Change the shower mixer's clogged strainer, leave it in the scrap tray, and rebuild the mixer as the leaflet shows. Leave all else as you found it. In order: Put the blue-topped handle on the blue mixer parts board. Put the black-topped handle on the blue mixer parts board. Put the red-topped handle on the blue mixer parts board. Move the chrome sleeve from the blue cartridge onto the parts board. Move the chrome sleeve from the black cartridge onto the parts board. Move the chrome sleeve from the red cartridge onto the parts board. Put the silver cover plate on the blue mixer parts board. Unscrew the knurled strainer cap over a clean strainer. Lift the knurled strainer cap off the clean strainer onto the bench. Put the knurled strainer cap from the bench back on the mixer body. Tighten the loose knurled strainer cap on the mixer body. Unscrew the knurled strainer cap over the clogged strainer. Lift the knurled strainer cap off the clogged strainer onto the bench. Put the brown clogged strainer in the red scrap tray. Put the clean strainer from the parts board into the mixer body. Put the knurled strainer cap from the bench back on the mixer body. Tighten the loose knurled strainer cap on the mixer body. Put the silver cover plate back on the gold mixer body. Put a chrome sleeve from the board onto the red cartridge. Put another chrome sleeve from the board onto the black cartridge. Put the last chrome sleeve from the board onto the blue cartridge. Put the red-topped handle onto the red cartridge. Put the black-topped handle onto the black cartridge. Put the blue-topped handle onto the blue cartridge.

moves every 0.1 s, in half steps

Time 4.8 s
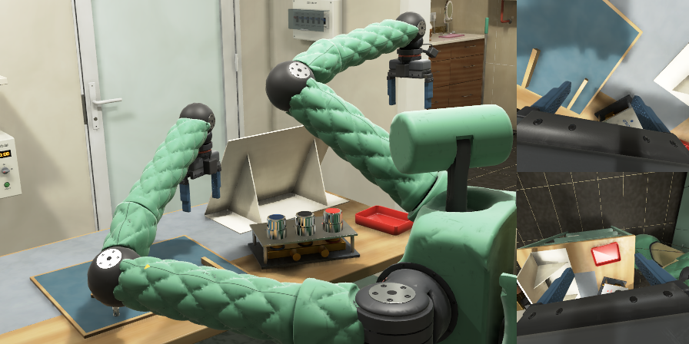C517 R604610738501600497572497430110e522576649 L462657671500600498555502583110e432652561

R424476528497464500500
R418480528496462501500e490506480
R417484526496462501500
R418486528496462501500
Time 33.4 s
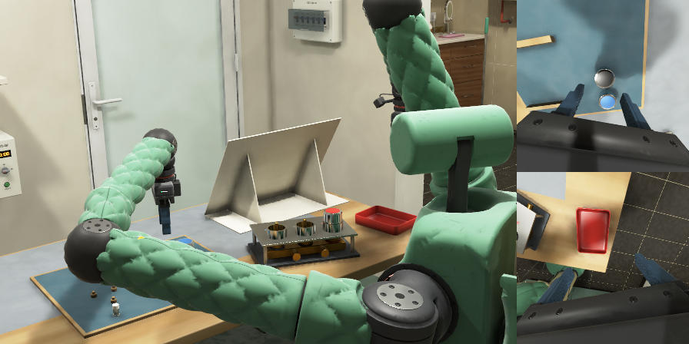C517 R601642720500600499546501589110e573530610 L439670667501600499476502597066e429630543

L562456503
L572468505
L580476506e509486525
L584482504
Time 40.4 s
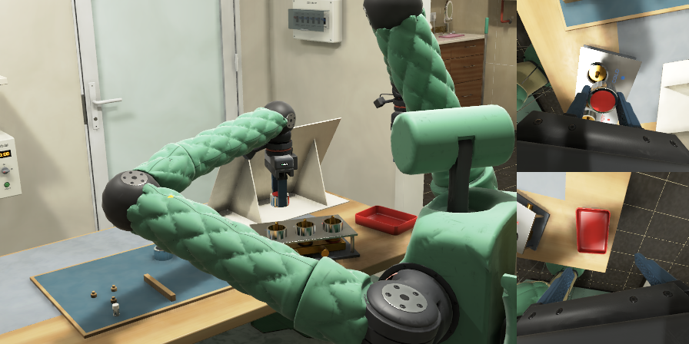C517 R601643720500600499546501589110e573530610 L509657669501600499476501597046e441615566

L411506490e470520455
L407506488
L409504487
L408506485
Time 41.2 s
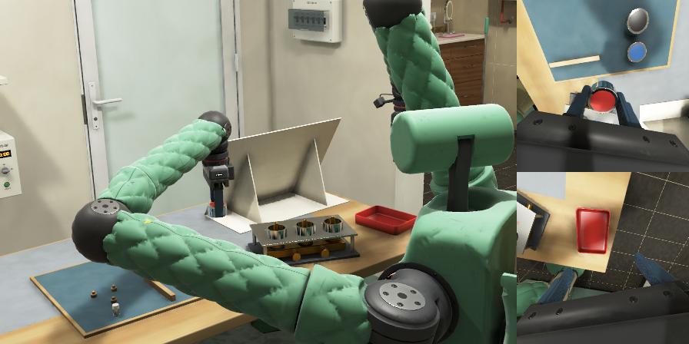C517 R601643720500600499546501589110e573530610 L469661664501600499476501597046e431623547

L411504485
L411504485
L409506487
L411508485e490516477
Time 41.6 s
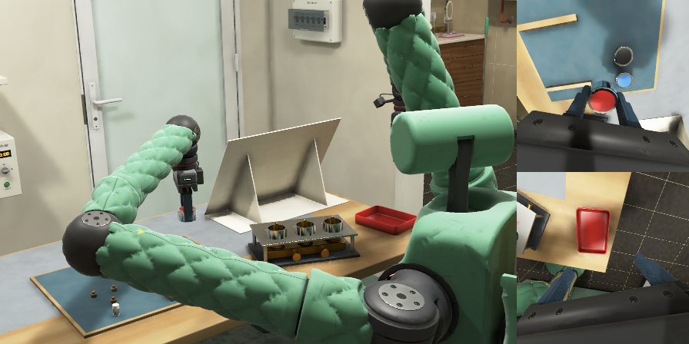C517 R601642720500600499546501589110e573530610 L450663662501600499476501597046e429626540

L412508487
L419508486
L426512489
L431520490
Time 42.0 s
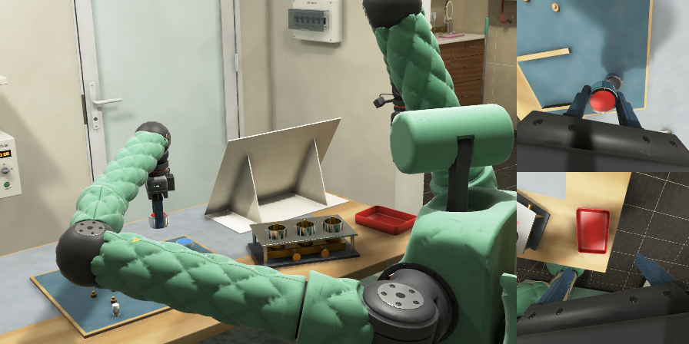C517 R601642720500600499546501589110e573530610 L433666659501600499476501597046e427629535

L441530492
L454544495e496526498
L466552496
L480552497
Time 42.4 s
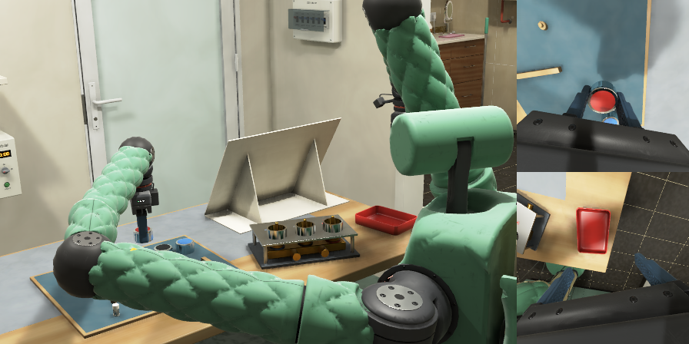C517 R601642720500600499546501589110e573531610 L424676658501600499476501597046e426633533

L490550497
L499546498
L500542497
L502532499
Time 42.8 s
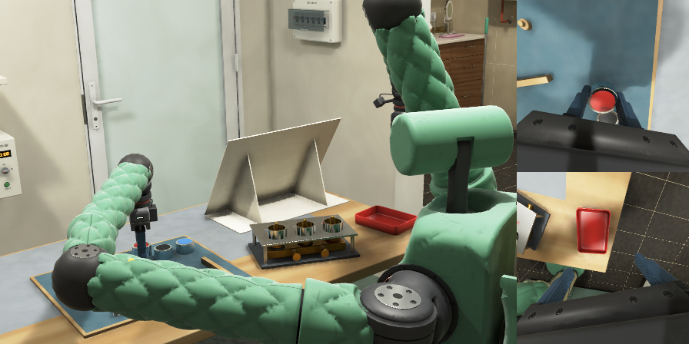C517 R601642720500600499546501589110e573531610 L423686658501600499476501597046e425639532

L502528499e499516506
L502520499
L502510499
L502506499
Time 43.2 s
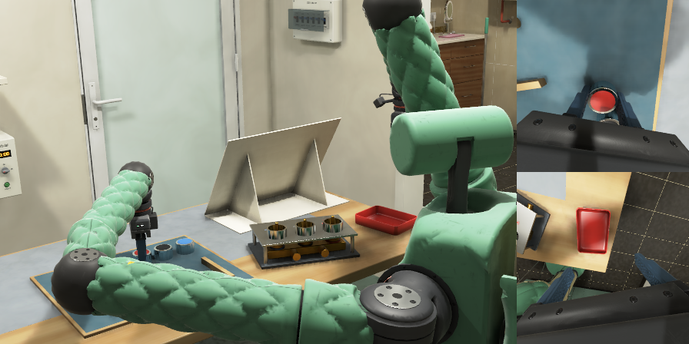C517 R601642720500600499546501589110e573531610 L423690658501600499476501597046e425641532

L503504498
hold
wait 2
L502500499500500500523
hold
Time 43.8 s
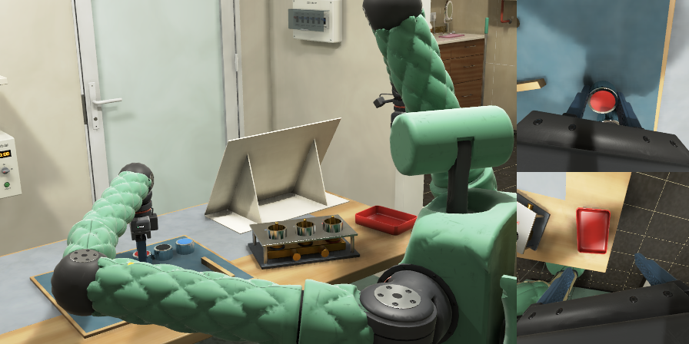C517 R601642720500600499546501589110e573531610 L423690658501600499476501597046e425641532

hold
hold
hold
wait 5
L501496502
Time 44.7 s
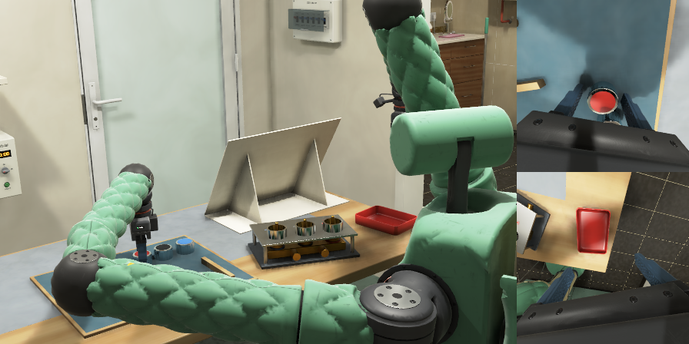C517 R601642720500600499546501589110e573531610 L423691658501600499476501597069e424641532

hold
hold
hold
L502484499
L502470499
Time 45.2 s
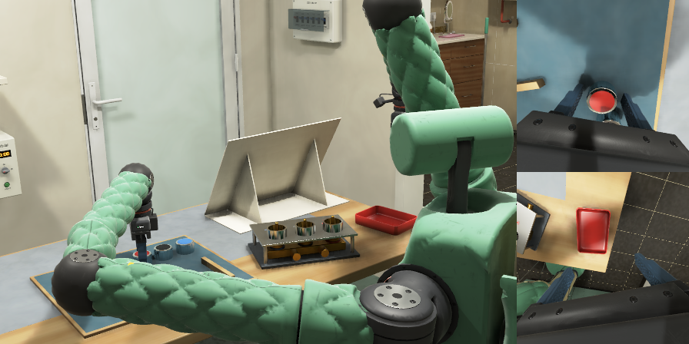C517 R601642720500600499546501589110e573531610 L423690658501600499476501597069e425641532

L502456499
L503452500
L503444500
L507438500e505474514
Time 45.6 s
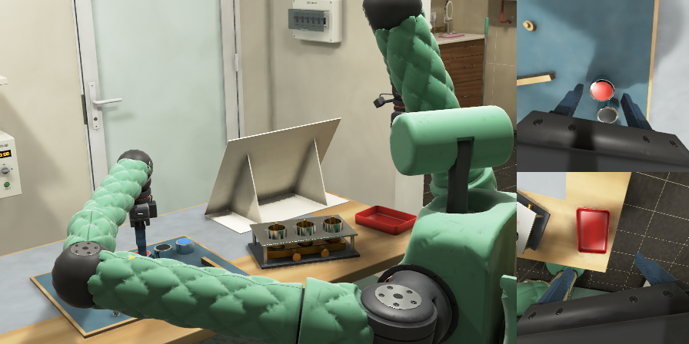C517 R601642720500600499546501589110e573531610 L423681658501600499476501597069e425637533

L519432498
L534432499
L551442501
L568450503e509476518
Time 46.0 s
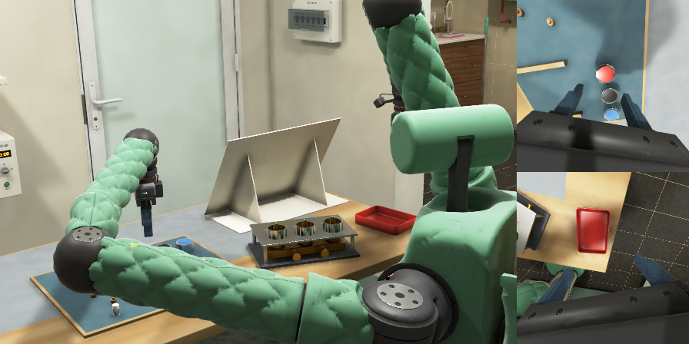C517 R601642720500600499546501589110e573530610 L429668658501600499476501597069e426630534

L582466505
L590476506
L594482508
L597484509
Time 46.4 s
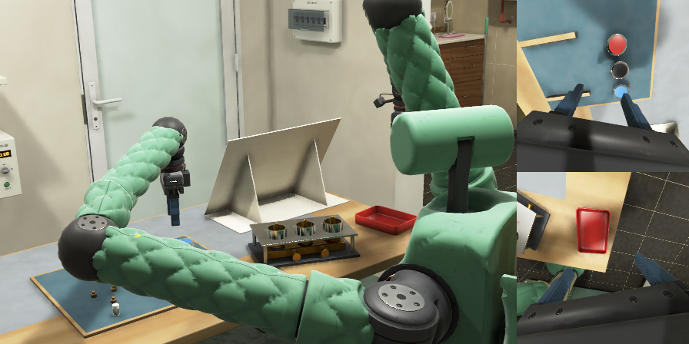C517 R601642720500600499546501589110e573530610 L447662660501600499476501597069e428626537

L597484509e510488533
L599482507
L600480506
L598482506
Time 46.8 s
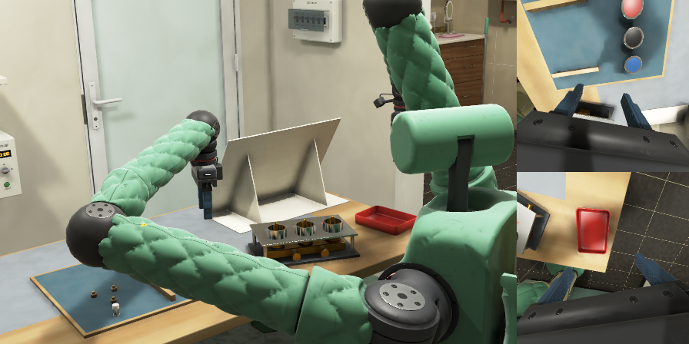C517 R601642720500600499546501589110e573530610 L467659662501600499476501597069e430622543

L598484506e515486539
L596486504
L595484503
L595484503
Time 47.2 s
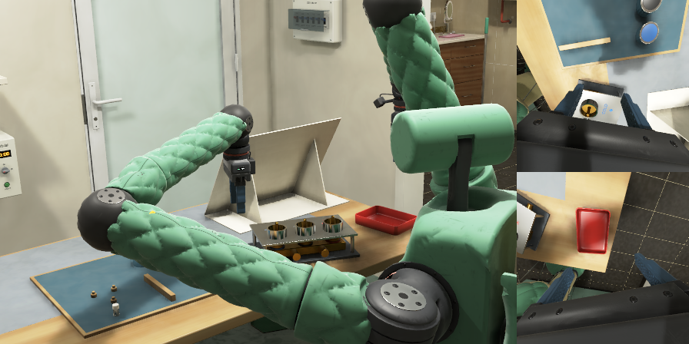C517 R601643720500600499546501589110e573530610 L487657663501600499476501597069e434618551

L590490502
L581500501
L571520501
L556540500e506518528
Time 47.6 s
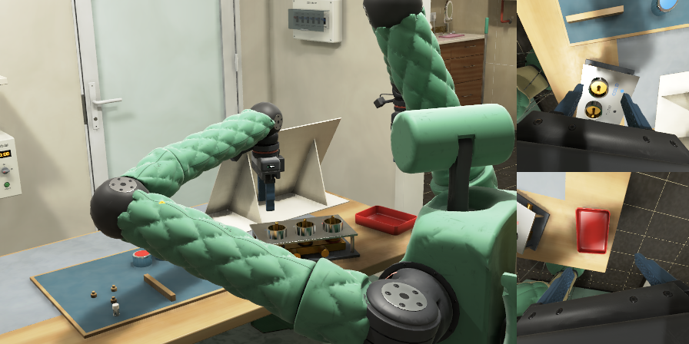C517 R601643720500600499546501589110e573530610 L504657664501600499476501597069e438616560

L532554498
L512556496
L502552496
L500546497
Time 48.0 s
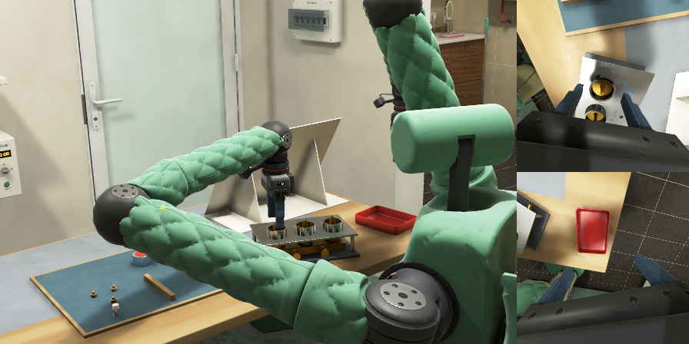C517 R601643720500600499546501589110e573530610 L508669664501600499476501597069e437621562

L502538499
L502530499
L502516499
hold
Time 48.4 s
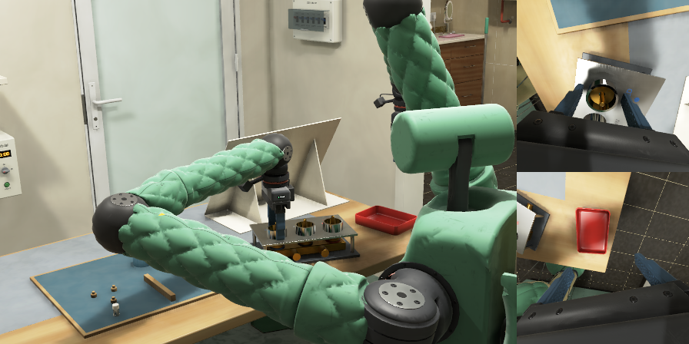C517 R601643720500600499546501589110e573530610 L509676664501600499476501597069e437625563

hold
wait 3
L499498496
hold
hold
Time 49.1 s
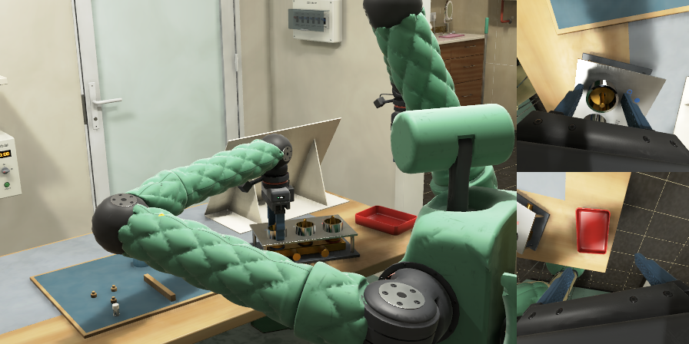C517 R601643720500600499546501589110e573530610 L508676664501600499476501597069e436625562

hold
L500496497500500500460
L500496497500500500460
L500496497500500500460
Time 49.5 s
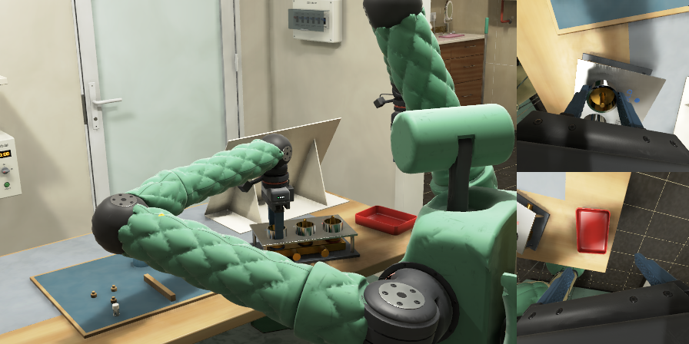C517 R601643720500600499546501589110e573530610 L508676664501600499476502597050e436625562

L500498497500500500490
L500498497500500500490
L502498499502500499490
hold
hold
L500498497
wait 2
L500496497
L500494497
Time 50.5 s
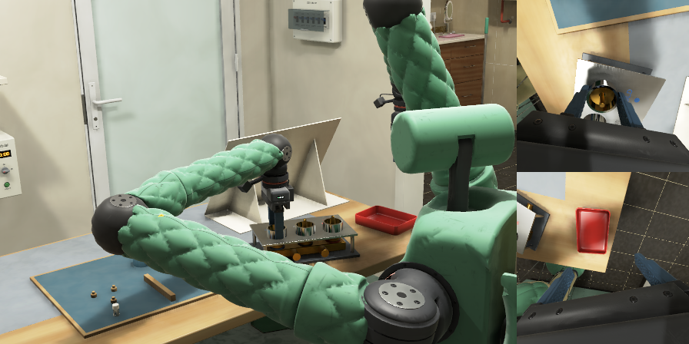C517 R601643720500600499546501589110e573530610 L508676664502600499476501597050e436626562

hold
L502492499
L502492499
L503492498
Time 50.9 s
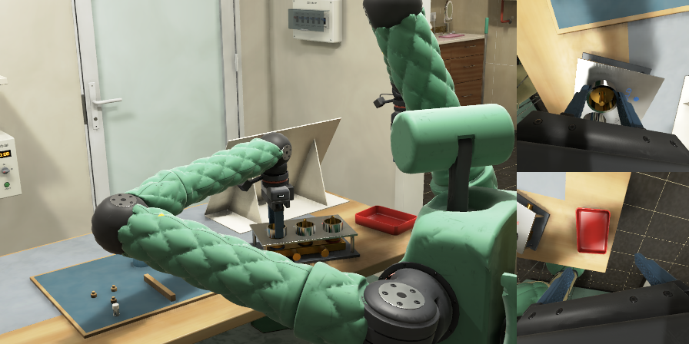C517 R601643720500600499546501589110e573530610 L509675664502600499476501597050e436625562

L500492497
L500492497
L500492497
L502492499
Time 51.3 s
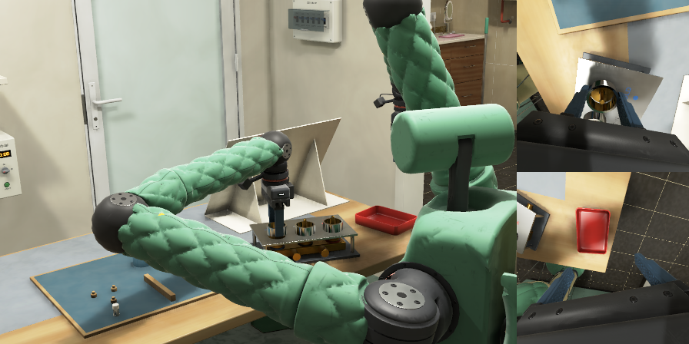C517 R601643720500600499546501589110e573530610 L509674664502600499476501597050e437625562

hold
hold
hold
L502486496e503492500
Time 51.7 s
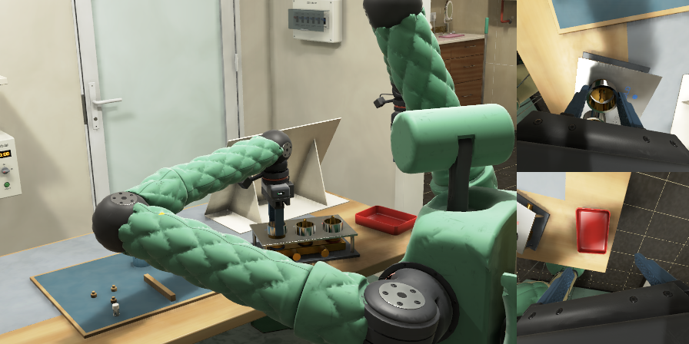C517 R601643720500600499546501589110e573530610 L509674664502600499476501597050e437625562

L500472497
L500458497
L500454497
L499448496
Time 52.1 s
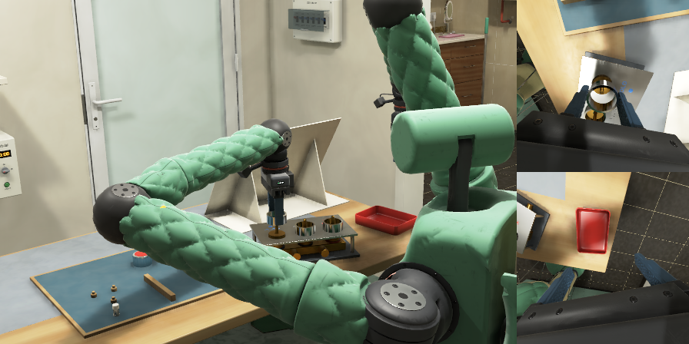C517 R601643720500600499546501589110e573530610 L509666664501600499476501597050e438620562

L496444495
L485442494
L468448492
L449470489
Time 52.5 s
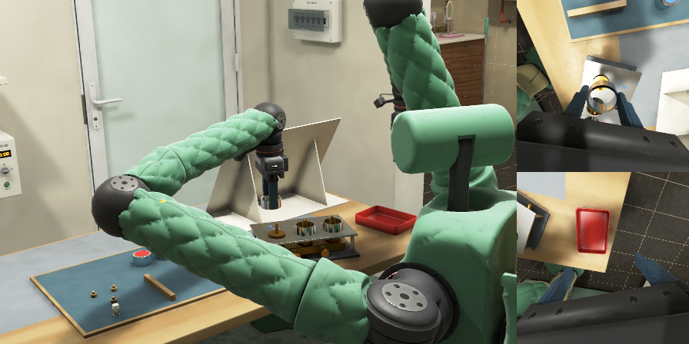C517 R601643720500600499546501589110e573530610 L504655663502600499476501597050e438615559

L432488487
L421502485
L421508485
L419508486
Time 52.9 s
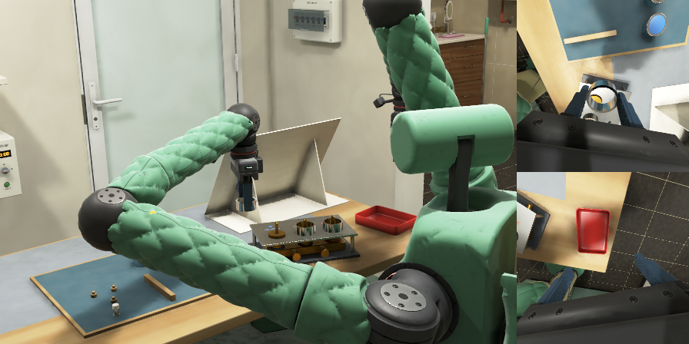C517 R601643720500600499546501589110e573530610 L488656661502600499476501597050e434619551

L415506485e482518461
L411508483
L410510481
L407512483
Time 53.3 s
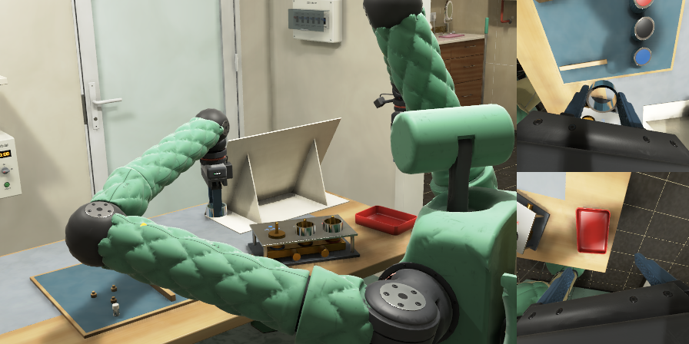C517 R601642720500600499546501589110e573530610 L469659658502600499476501597050e430622541

L409510487
L409508484
L408506482e491514469
L407508481
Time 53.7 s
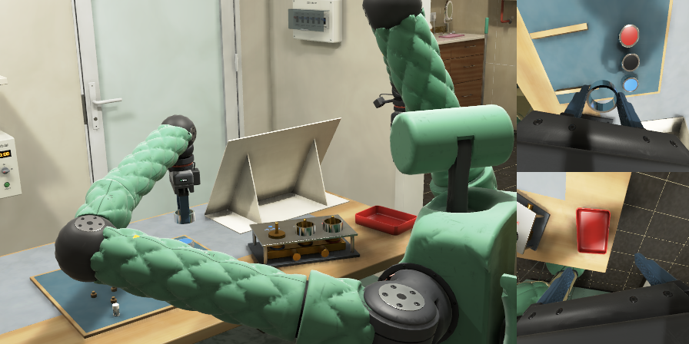C517 R601643720500600499546501589110e573530610 L449661655502600499476501597050e427626534

L411508483
L409508484
L412508487
L416510486
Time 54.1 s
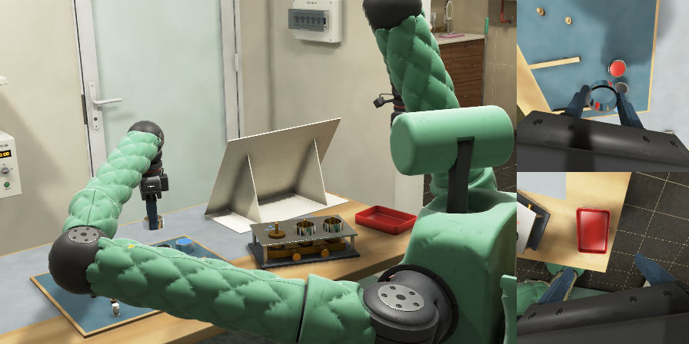C517 R601642720500600499546501589110e573531610 L430663652502600499476501597050e426629528

L419512486e497512492
L427520488
L436528489
L447542490
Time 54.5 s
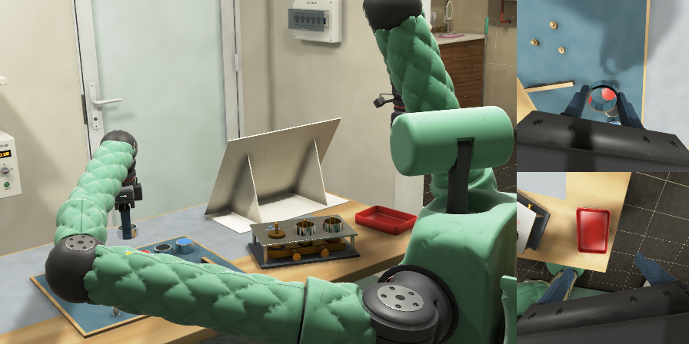C517 R601642720500600499546501589110e573531610 L415669650502600499476501597050e425631525

L462552494
L478554497
L488552497
L498546497e496524505
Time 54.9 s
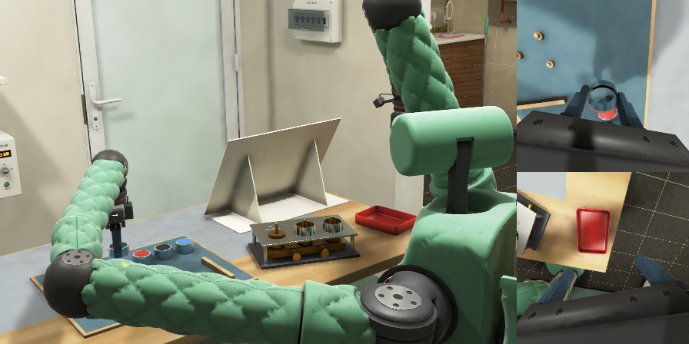C517 R601642720500600499546501589110e573531610 L410681649502600499476501597050e424638524

L500540497
L502532499
L503530500
L503520500
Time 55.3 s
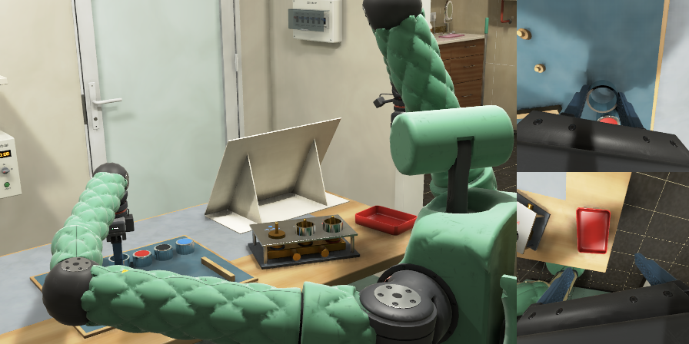C517 R601642720500600499546501589110e573530610 L410688649502600499476501597050e423641523

L503512500
L503506500
L503504500
L502500499
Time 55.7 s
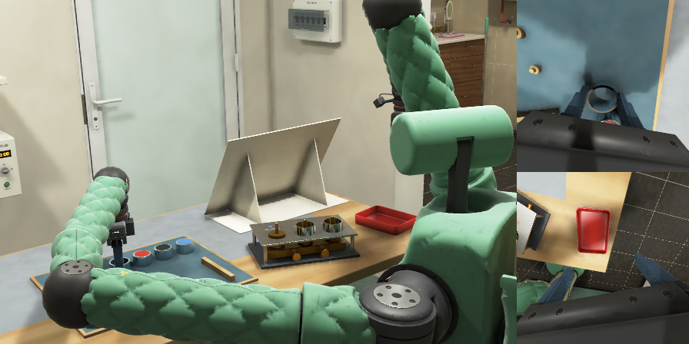C517 R601642720500600499546501589110e573530610 L410690649502600499476501597050e423642523

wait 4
L503498500
L506498501
hold
L503496500
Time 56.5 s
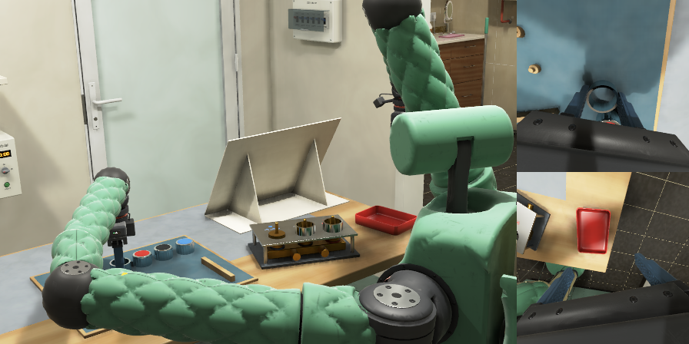C517 R601642720500600499546501589110e573530610 L410690649502600499476501597050e423643523

hold
L503496500
L503496500498500501519
hold
hold
